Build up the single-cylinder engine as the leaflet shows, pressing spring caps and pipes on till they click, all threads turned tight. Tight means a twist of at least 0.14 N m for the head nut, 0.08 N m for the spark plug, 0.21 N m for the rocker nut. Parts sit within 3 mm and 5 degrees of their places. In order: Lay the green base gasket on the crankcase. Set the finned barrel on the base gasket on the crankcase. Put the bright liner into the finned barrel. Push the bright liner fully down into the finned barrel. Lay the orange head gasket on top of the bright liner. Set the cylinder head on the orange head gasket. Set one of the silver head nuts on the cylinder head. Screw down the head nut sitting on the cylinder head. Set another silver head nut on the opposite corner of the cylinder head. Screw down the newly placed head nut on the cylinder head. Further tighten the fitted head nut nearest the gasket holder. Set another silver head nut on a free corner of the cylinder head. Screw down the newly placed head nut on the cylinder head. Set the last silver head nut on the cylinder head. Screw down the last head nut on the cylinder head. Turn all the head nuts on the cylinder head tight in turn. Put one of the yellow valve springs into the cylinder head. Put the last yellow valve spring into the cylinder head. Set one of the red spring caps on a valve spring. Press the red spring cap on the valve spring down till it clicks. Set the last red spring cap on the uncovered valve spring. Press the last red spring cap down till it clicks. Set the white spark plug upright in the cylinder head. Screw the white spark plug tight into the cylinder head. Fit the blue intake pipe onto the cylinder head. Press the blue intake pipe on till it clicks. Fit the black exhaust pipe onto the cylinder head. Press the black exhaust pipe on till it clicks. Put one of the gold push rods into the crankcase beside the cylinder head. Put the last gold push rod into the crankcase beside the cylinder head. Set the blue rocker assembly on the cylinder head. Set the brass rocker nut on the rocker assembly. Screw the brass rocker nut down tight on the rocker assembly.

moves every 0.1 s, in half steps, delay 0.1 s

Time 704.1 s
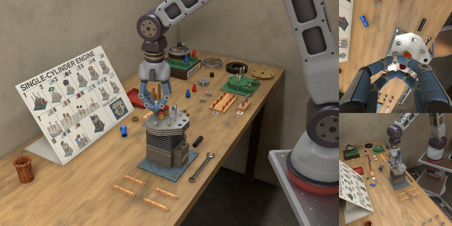C531 R491637486501600500599499484007t519489646i518512647m482506644r482494644e567525458

R500498500500500500500m500499500r500501500
Rt500503499i500495498m500499500r500501500
R501500498500494500500t500501499i500498499
R504502498500480500500t500500499i500500499m500500499r500500499
R508500498500450500500t500499500i500501500
R512500501500418500500t500499500m500501500r500499500
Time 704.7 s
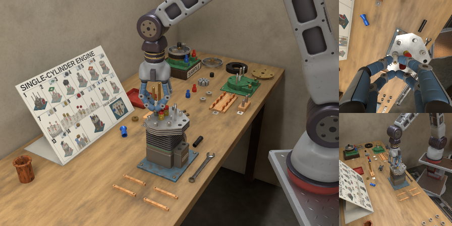C531 R492637486501600500600499509010t519487647i518513647m482508644r482493644e567525458

R517500504502394501500t500499500i500501500m500502500r500498500
R516500509502382501500t500497500i500503500m500503500r500497500
R514498512500378500500t500497500i500504500m500504500r500496500
R513500514501376498500i500503500
R510500517501376498500m500505501r500495501
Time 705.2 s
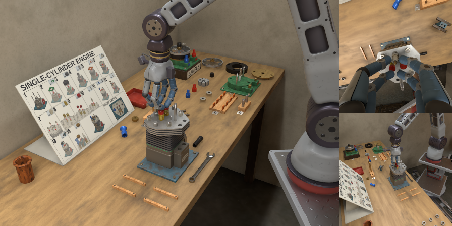C531 R496637488500600500550500586017t519484647i518516647m482511645r482489644e570524458

R505500518500376500500m500505502r500495502
R499500519500376500500
R497500518500376500500m500503501r500497501
R493502517501376498500
R489500516501376498500
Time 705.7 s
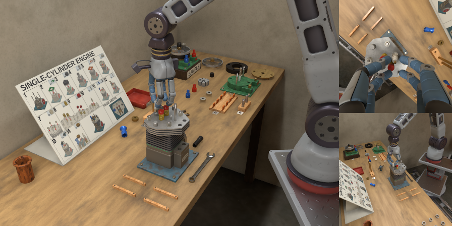C531 R496637493500600500445500583017t519484647i518517647m482516646r482484646e569525460

R485500511500376500500
R484500509500376500500
R482500505500376500500
R480500501500376500500
R481500496500376500500
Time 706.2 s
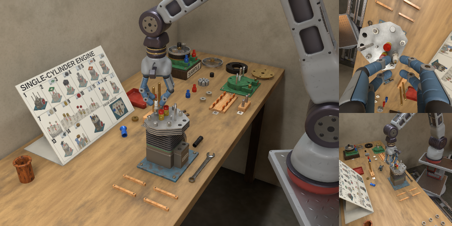C531 R491637495500600500401500488017t519484647i518517647m482517646r482484646e566526462

R483500493501376498500
R485500490501376498500
R489502485500376500500
R493500483500376500500
R495500482500376500500
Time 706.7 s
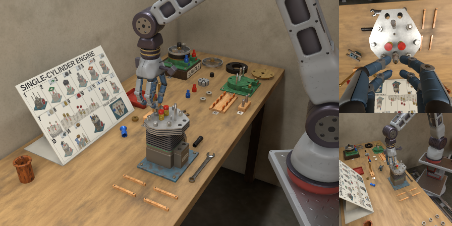C531 R488637491501600500478500402017t519484647i518517647m482517646r482484646e564527461

R498500482500376500500
R503500482500376500500
R507500483500376500500
R510500485500384500500
R507500490500426500500
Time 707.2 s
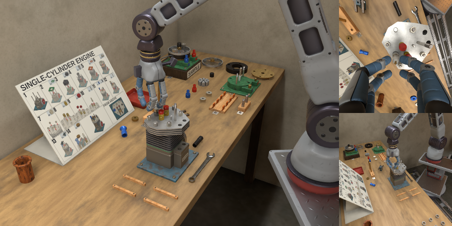C531 R489637487500600500569500428017t519484647i518517647m482517646r482484646e565526459

R502500497500470500500
R500500500
hold
hold
hold
R499500502500508500500t500503500i500496500m500497500r500502500
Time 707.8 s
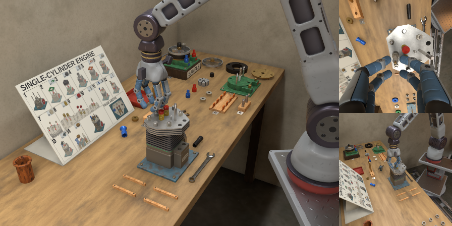C531 R489637487500600500578500437017t519484647i518517647m482517646r482484646e565526459

R498500503500520500500t500505500i500495500m500496500r500504500
R495500507500550500500m500496500
R493500510500582500500t500501500i500498499m500499500r500501500
R493500514500606500500t500508496i500486494m500488495r500512495
R493500517500618500500t500517491i500474486m500476487r500524488
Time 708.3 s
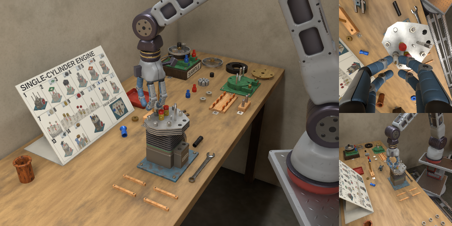C531 R488637489501600500524500403007t519489646i518512646m482509644r482491644e564527460

R497500518500622500500t500521488i500468481m500470483r500529483
R502498518500624500500m500477486r500522486
R505498518500624500500t499520490i500469482m500477487r500522487
R507498517500624500500t499521489i500468481m500477486r500523486
R511498515502624501500i500467480m500475485r500524485
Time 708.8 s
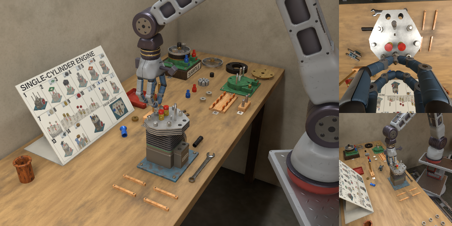C531 R489637493501600500424501435005t518490645i518511646m482505643r482495643e564527462

R514498512502624501500t500521489i500467481m500476486r500524486
R516496509502624501500i500468481m500477486r500523486
R517498504499624502500t500520490i500469482m500478487r500522487
R517498500499624502500t500519490i500471483m500479488r500521488
R517498497500624500500t500518491i500472485m500480489r500520489
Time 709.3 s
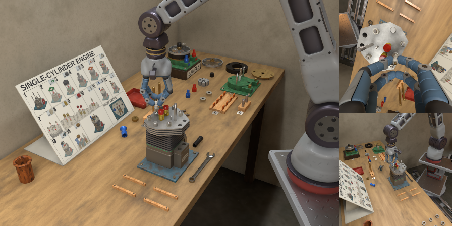C531 R494637494500600500408501540005t519490645i518511646m482505643r482495643e567526461

R516498494500624500500i500473486m500481490r500519490
R514498490500624500500t500517492i500474486m500482490r500518490
R512498486500624500500i500475487r500517491
R509498484500624500500t500516493i500476488m500484492r500516492
R504498483500624500500t499515493i500478489m500486493r500514493
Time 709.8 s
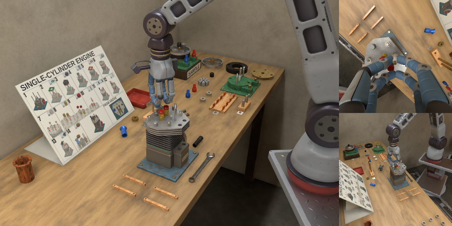C531 R496637491501600500484500599005t519489646i518510646m482505643r482494643e569524460

R501498481500624500500t499514494i500480490m500487494r500513494
R495498482500624500500t500513494i500482491m500489495r500511495
R493498483500624500500t500511495i500484492m500491496r500509496
R487498486500624500500t500510495i500486493m500492496r500508496
R485498490500624500500t500509496i500487494m500494497r500506497
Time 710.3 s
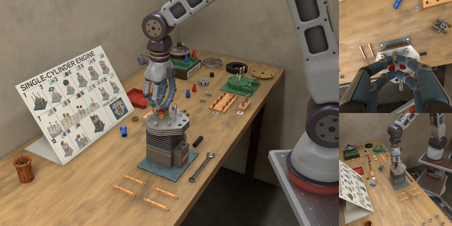C531 R494637487501600500587499549006t518489646i518511646m482505644r482494644e569524458

R483498493500624500500i500488494
R483498496502616501500i500487494
R489498498502576501500t500510496i500485493m500492496r500508496
R496498499i500484493r500509496
Rt500511495i500484492m500491496
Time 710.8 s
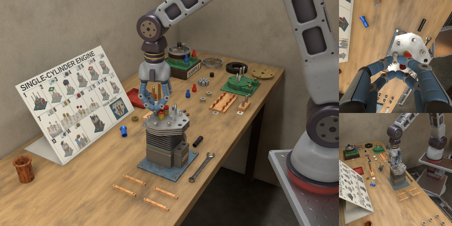C531 R491637486501600500599499484006t519489646i518511646m482505644r482494644e567525458

R500498500500500500500m500492496
Rt500507497i500488495m500494497r500506497
R501500498500492500500t500502499i500496498m500498499r500502499
R501500498500480500500t500499500i500501500m500501500r500499500
R507500500500450500500
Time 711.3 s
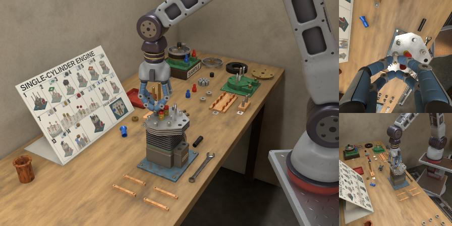C531 R492637486501600500600499490008t519488646i518513647m482506644r482493644e567525458

R512500501500420500500t500499500m500501500r500499500
R517500504500396500500t500499500i500500499m500501500r500499500
R517500507500382500500t500497500i500503500m500503500r500497500
R516498511500376500500
R513500514500376500500
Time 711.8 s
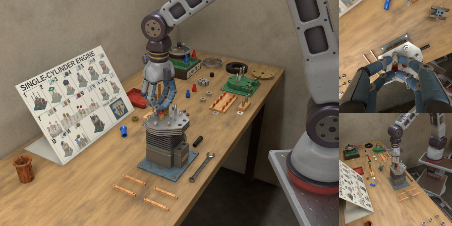C531 R496637488500600500560500580015t519485646i518515646m482509644r482490644e570524458

R507500517501376498500t500499500i500502500m500504501r500497501
R505500518501376498500t500499500m500505502r500495502
R500500517500376500500m500506502r500495502
R497500518500376500500r500496502
R493500517500376500500m500503501r500497501
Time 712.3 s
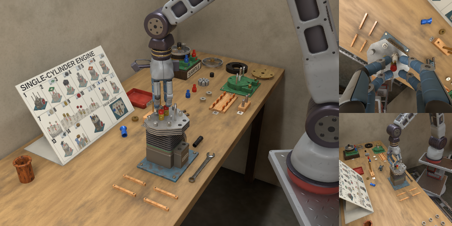C531 R496637492500600500465500594017t519484646i518517646m482515646r482485646e570524460

R489500516500376500500
R484500513500376500500
R482500509500376500500
R482502505500376500500
R483500500500376500500
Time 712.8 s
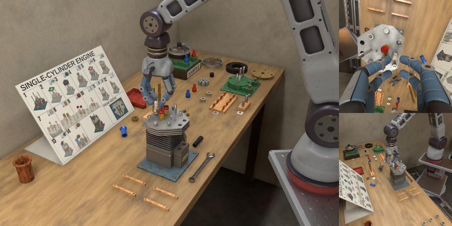C531 R492637495500600500400500499017t519484646i518517646m482516646r482483646e566526462

R483500496500376500500
R483500493500376500500
R484500489500376500500
R487500486502376501500
R493500483502376501500
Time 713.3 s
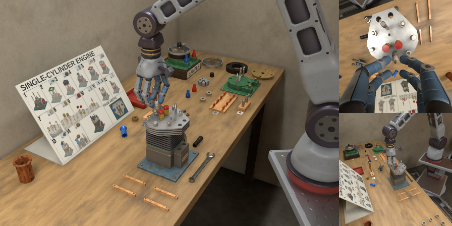C531 R488637492500600500457500410017t519484646i518517646m482516646r482483646e564527461

R495500482500376500500
R498500482501376498500
R503500482500376500500
R508500481500376500500
R510500485500384500500
